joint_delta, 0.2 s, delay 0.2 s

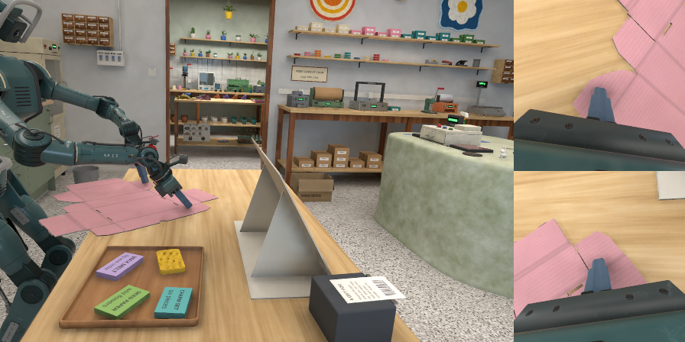R joints 55 37 -61 64 54 -47 13, 674 -288 819, 61 11 -79, 20 -98 1, 0. L joints 70 22 -91 89 60 -60 42, 513 2 818, 30 -27 -92, -52 -85 9, 0. Torso joints 387. Base. Camera 654 -1499 1244, 19 95 -24, 98 -19 5

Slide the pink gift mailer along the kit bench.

R485564498559538426487501 L502482489421477567468501 T498 B500500500
